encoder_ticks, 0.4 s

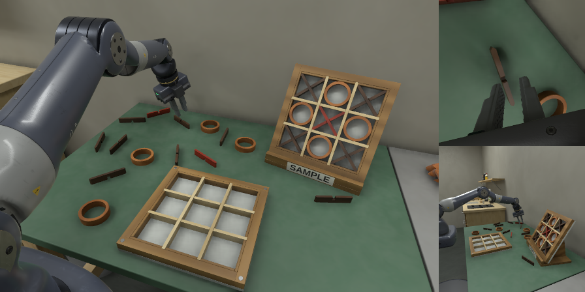R joints -10 78 24 -12 65 -47, 782 86 58, 26 -15 -95, 83 -47 30, 22. Torso joints 525. Base. Camera -3 -308 506, 78 25 -57, 32 -95 2
1933,2931,2320,1910,2792,1517,22,525,0,0,2048

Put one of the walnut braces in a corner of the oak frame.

1932,2948,2315,1908,2779,1521,22,525,0,0,2048
